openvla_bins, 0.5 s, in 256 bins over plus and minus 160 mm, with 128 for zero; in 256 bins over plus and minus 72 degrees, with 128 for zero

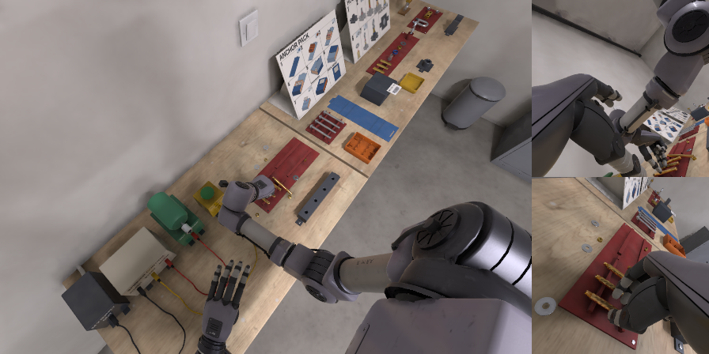R -25 61 897, 0 45 89, 64 -68 35, 16, tips 15 31 124, 22 62 125, 5 62 125, -11 40 66, -27 37 60. L -64 270 620, 28 -57 77, -13 77 62, 96, tips 15 12 123, 26 -105 124, 5 -106 125, -16 -106 122, -40 -102 103. Base. Head -52 63. Camera 1669, 0 -45 -89

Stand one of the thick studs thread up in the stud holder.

128 134 139 128 128 128 44 128 128 128 128 128 128 128 128 128 128 128 128 128 128 128 128 128 128 128 128 128 255 128 128 128 128 128 128 128 128 128 128 128 128 128 128 128 128 128 128 128 128
